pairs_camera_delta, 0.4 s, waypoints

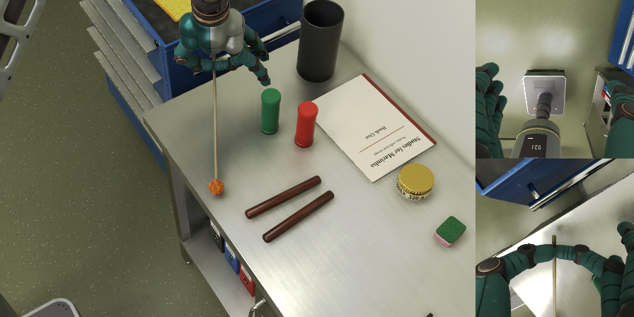R -59 -230 1567, 0 39 92, 100 -3 1, 0, tips 0 -14 208, 37 128 231, 0 11 210, -37 128 230. L -879 -296 1362, 0 57 82, 84 -45 30, 202, tips 0 120 232, 37 -117 234, 0 -117 234, -37 -117 234. Camera 1605, -1 -56 -83

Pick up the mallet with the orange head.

R: position x=+0 y=-4 z=-6 rotation rx=-0.2 ry=+0.0 rz=+0.1 thumb thumb_x=+0 thumb_y=+13 thumb_z=-8 index index_x=+0 index_y=-3 index_z=+1 middle middle_x=+0 middle_y=-21 middle_z=-13 ring ring_x=+0 ring_y=-3 ring_z=+2 | L: position x=+0 y=+0 z=+0 rotation rx=+0.1 ry=+0.0 rz=+0.0
